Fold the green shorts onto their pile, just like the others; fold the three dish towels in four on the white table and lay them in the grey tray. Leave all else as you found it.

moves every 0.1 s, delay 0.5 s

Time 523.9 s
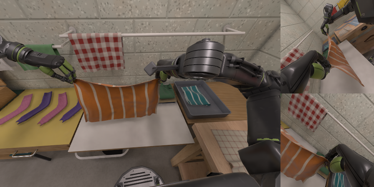C545 R522564333495596526483474595000t515543623i521557625m504554624r487550622l472552609e600551307 L423564333526596505405527484000t515452621i522445625m504443624r488448621l472446609e378563268 E492545

hold
hold
hold
hold
hold
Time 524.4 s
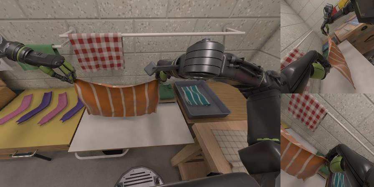C545 R522564333495597526483474595000t515543623i521557625m504554624r487550622l472552609e600551307 L424564333526596505405527484000t515452621i522445625m504443624r488448621l472446609e379563268 E492545

hold
hold
hold
hold
hold
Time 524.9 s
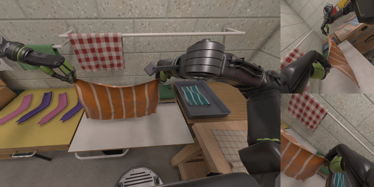C545 R522564333495597526483474595000t515543623i521557625m504554624r487550622l472552609e600551307 L424564333526596505405527484000t515452621i522445625m504443624r488448621l472446609e378563268 E492545

hold
hold
hold
hold
hold
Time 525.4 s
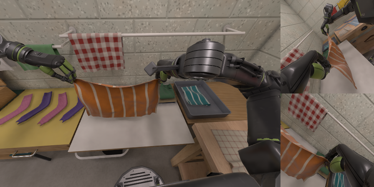C545 R522564333495597526483474595000t515543623i521557625m504554624r487550622l472552609e600551307 L424564333526596505405527484000t515452621i522445625m504443624r488448621l472446609e379563268 E492545

hold
hold
hold
hold
hold
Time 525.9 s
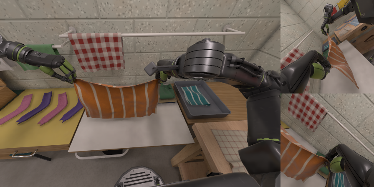C545 R522564333495597526483474595000t515543623i521557625m504554624r487550622l472552609e600551307 L424564333526596505405527484000t515452621i522445625m504443624r488448621l472446609e379563268 E492545

hold
R499499501 L498499501
R497499504499499500500 L495499503
R495500506 L493499505
R494500506499499499500 L492500506500500501500
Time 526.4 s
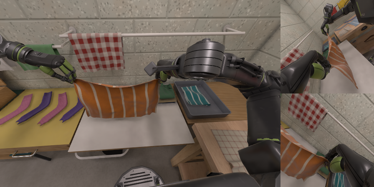C545 R522564333495597526483474595000t515543623i521557625m504554624r487550622l472552609e600551307 L424564333526596505405527484000t515452621i522445625m504443624r488448621l472446609e378563268 E492545

R493499506499499499500 L491500506e502493505
R493499507499499500500 L490499506
R493499507 L490499506
R494500507499499500500 L491499506
R494499506 L491499506
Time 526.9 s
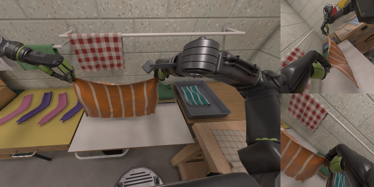C545 R521564335495597524482475595000t515543623i521557625m504554624r487550622l472552609e599551308 L421564335526596505405527484000t515452621i522445625m504443624r488448621l472446609e379562269 E492545

R494499506498500500500 L492499506
R495499505 L493499505500499501500
R496500504499499500500 L494499504
R498499502 L497499502
L500499500500500500500
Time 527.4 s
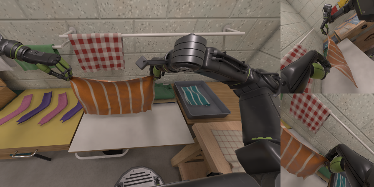C545 R517565340496597522480477595000t515543623i521556625m504554624r487550622l472552609e595552310 L416565339526597505405526484000t515452621i522445625m504443624r488448621l472446609e380560271 E492545

hold
hold
hold
hold
hold
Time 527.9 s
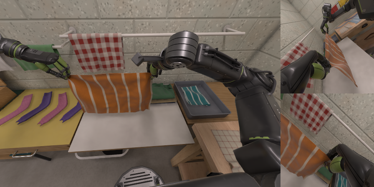C545 R514565342496598520479480596000t515543623i521557625m504554624r487550622l472552609e592552312 L412565342525597505405525483000t515452621i522445625m504443625r488448621l472446609e382559273 E492545

hold
hold
hold
hold
hold
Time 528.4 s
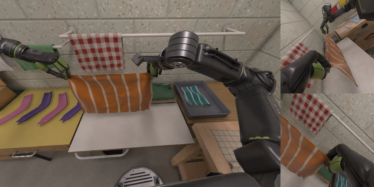C545 R514565342495598520479479596000t515543623i521557625m504554624r487550622l472552609e592551312 L412565342525597505405525483000t515452621i522445625m504443625r488448621l472446609e382559274 E492545

hold
hold
hold
R500506489e502499499 L501505489
R500513479 L502511479500500499500
R500513470 L502511470
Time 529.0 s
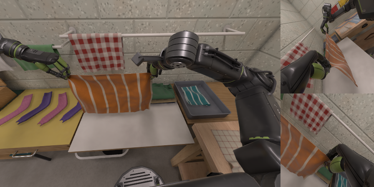C545 R514565342495598520479479596000t515543623i521557625m504554624r487550622l472552609e592551312 L412565342525597505405525483000t515452621i522445625m504443625r488448621l472446609e382559274 E492545

R500510466e501491499 L501509466
R501510465e502480497 L501511465
R502515472e503478495 L501514472
R501527502e508497495 L501525501499501500500
R501537533500500500500e511518495 L501537533
R502543549e509530496 L502543549
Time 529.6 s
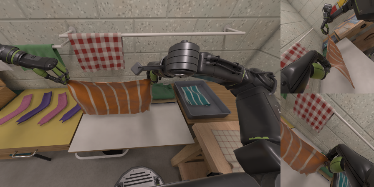C545 R514569335495598520479479596000t515543623i521556625m504554624r487550622l472552609e593552311 L412569334526597505405526483000t515452621i522445625m504443624r488448621l472446609e377563266 E492545

R502544549 L502543549
R501540544 L501539543
R501536537 L501536536
R501533532 L501532531
R501529528 L501528527
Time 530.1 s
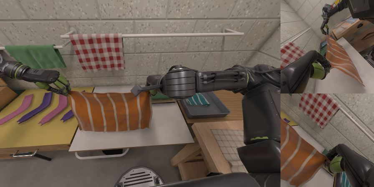C544 R513581332496598521479479596000t515543623i521557625m504554624r487550622l473552609e596549311 L412581332526596505405526483000t515452621i522445625m504443624r488448621l472446609e375568261 E492545

R501523522 L501522521
R501517515 L501515514
R501509507 L500507506
L500501501
hold
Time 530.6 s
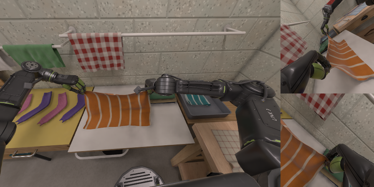C545 R513602353496598520479480596000t515543623i521557625m504554624r487550622l473552609e597562308 L412602353526596504405527483000t515452621i522445625m504443624r488448621l472446609e389572279 E492545

hold
L501499498
R501499500
hold
hold
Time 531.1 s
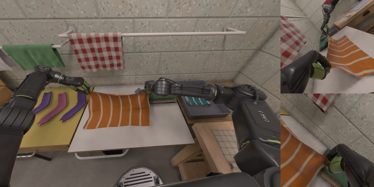C545 R513610360496598520479479596000t515543623i522557625m504554624r487550622l473552609e596566308 L412610360526597504405526483000t515452621i522445625m504443624r488448621l472446609e397571286 E492545

hold
hold
hold
hold
hold
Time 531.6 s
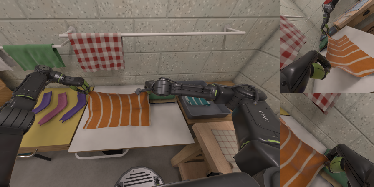C545 R514610360496598521479479596000t515543623i522557625m504554624r487550622l473552609e596566308 L412610360525597504405526483000t515452621i522445625m504443624r488448621l472446609e397571287 E492545

R501503497500501500500 L502503493500502501500
R501508494501501500500 L502507486500504502500
R501511492501501500500 L502510482500505502500e489507489
R501510492501502500500 L502511482500506502500
R501510491 L501512481500507502500
R501511489501501501500 L501512480500508502500
R501511488 L501512480500509502500
R501511486501501500500 L501512479500510502500
R501510485501501500500e499505499 L502512478500510502500
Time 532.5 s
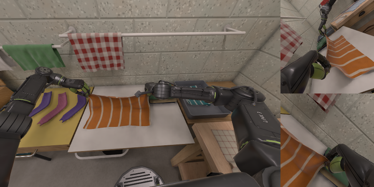C545 R514613358496598521480478596000t514543623i522557625m504554624r487550622l473552609e596568308 L413613356523597503404524488000t515452621i522445625m504443624r488448621l472446609e393574283 E492545

R501510484501501500500 L501512479500510502500
R501510482501501500500 L501512480500511501500
R501510482501501500500 L501511481500511501500
R501510483501501500500 L501510481500511502500
R501510483501501500500 L501509482500511502500
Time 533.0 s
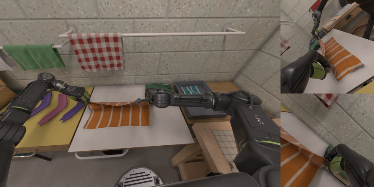C545 R514619353496597523483476596000t514543623i522557625m504554624r487550622l473552609e596572307 L413620346520598500402520503000t515452621i522445625m504443624r488448621l472446609e389578277 E492545

R501510483501501500500 L502508483500510501500
R501509483501501501500 L501508484500510501500
R501509483501501501500e498507498 L501507485500510501500
R501509484501501500500 L501506486500510501500
R501508485501501500500 L501506487500510500500
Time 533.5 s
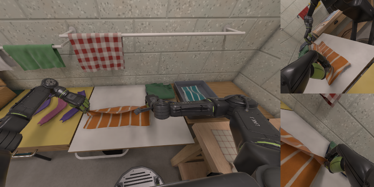C545 R514625345496597525485475595000t514543623i522557625m504554624r487550622l473552609e596577305 L413627335516599497404517522000t515452621i522445625m504443624r488448621l472446609e387581273 E492545

R501508485501501500500 L501505488500509500500
R501507486501501500500 L501504489500508500500
R501506487 L501503490500508501500
R501505488501501500500 L501503492500507501500
R500504489 L501502493500506500500
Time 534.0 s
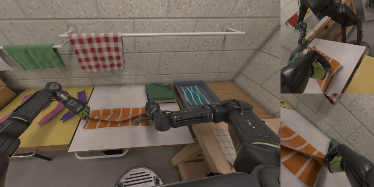C545 R514630337496596527487473595000t514543623i522557625m504554624r487550622l473552609e596581304 L413631328514599494409515539000t515452621i522445625m504443624r488448621l472446609e386583270 E492545

hold
R501501497
hold
hold
hold
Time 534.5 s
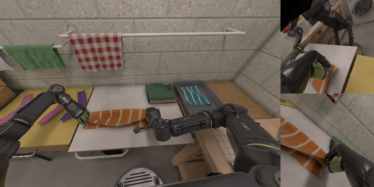C545 R514634330497596529488471595000t514544623i522557625m504554624r487550622l473552609e595586302 L413635322512599493417514554000t515452621i522445625m504443624r488448621l472446609e386584269 E492545

hold
R501499500
hold
R501499500 L501499499500501500500
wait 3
R501496502 L500495503500496500500
R501494505 L500491508500493500500
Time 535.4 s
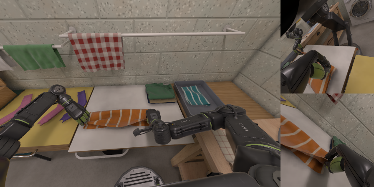C545 R514635328497596529489471595000t514544623i522557625m504554624r487550622l473552609e594587302 L413635321512599492418514556000t515452621i522445625m504443624r488448621l472446609e386584269 E492545

R500492507499500500500 L501489511500491500500
R500492507e501490505 L502489512501491499500
R501492508 L501488513501491499500
R501492508500499500500 L500488514501490499500
R500491509499499500500 L500490515501489499500
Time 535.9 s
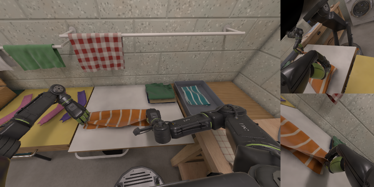C545 R515635329497596529489471595000t514544623i522557625m504554624r487550622l473552609e595587302 L413634323512599492417515554000t515452621i522445625m504443624r488448621l472446609e386584269 E492545

R501491510 L500490515501489499500
R501492510 L501491516501489499500e502494507
R501492511 L501491518501488499500
R500491511499499500500 L500492521501487498500
R500492511 L500493524502486498500
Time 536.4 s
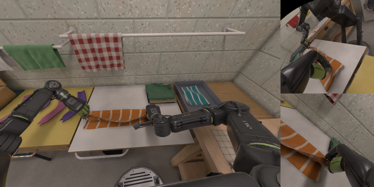C545 R514632333497596528488472595000t514544623i522556625m504554624r487550622l473552609e595583303 L413629329515599495410516540000t515452621i522445625m504443624r488448621l472446609e387582272 E492545

R501493513 L500495526503484498500
R501493513 L500495528503484497500
R501493514499499500500 L500495525503486497500
R501494517 L501496519503489498500
R500494518e499492504 L500498509
